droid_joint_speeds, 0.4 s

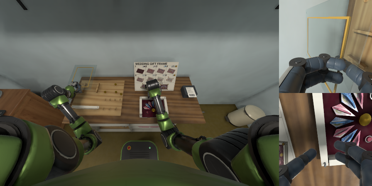R joints -18 10 105 -12 -78 -164, 568 -94 919, -3 -1 -100, -100 0 3, 31, tips 0 -25 145, 12 24 147, -12 24 146. L joints 41 10 117 19 -103 -33, 580 482 1061, 93 1 -38, -38 1 -93, 0, tips 0 24 145, 12 19 116, -12 19 116. Torso joints 662. Base. Head 0 57. Camera 127 -4 1654, 53 0 -85, 0 -100 0

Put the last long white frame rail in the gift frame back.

[0.01, 0.00, 0.01, 0.01, 0.00, -0.01, 0.75, 0.000, 0.000, 0.000, 0.000, 0.000, 0.000, 0.000, 0.000, 0.000, -0.01, -0.01, 0.01, -0.01, 0.00, 0.01, 1.00, 0.000, 0.000, 0.000, 0.000, 0.000, 0.000, 0.000, 0.000, 0.000, 0.000, -0.044, 0.234, 0.004, 0.00, 0.00]
